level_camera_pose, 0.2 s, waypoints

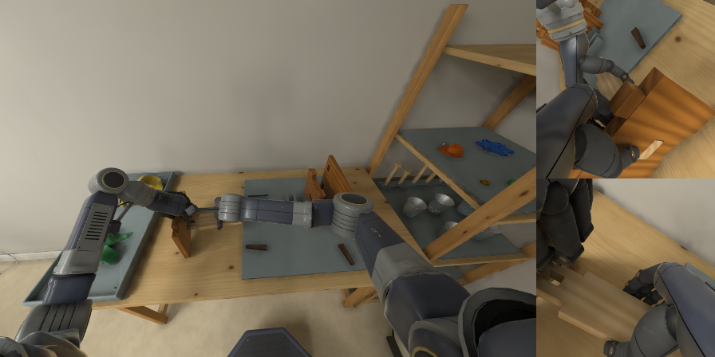R -186 581 380, -24 97 -6, -24 0 97, 55, tips 15 12 124, 21 82 126, 4 82 125, -12 82 122, -27 81 109. L -299 532 349, -5 98 20, -100 -4 -6, 12, tips 14 -32 124, 18 -60 126, 3 -59 125, -14 -57 122, -29 -54 109. Base. Camera 1496, 0 70 72, 100 0 0
R454645345476597494476500597055t500500500i500500500m500500500r500500500l500500500 L425633337495598520400496494012t500500500i500500500m500500500r500500500l500500500 B500500500

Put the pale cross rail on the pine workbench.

R445644343476597495477499597040t500523496i500489499m500494499r500496499l500498500 L425633337495598520400496494000t505468486i502525489m500506498r500501500l500502500
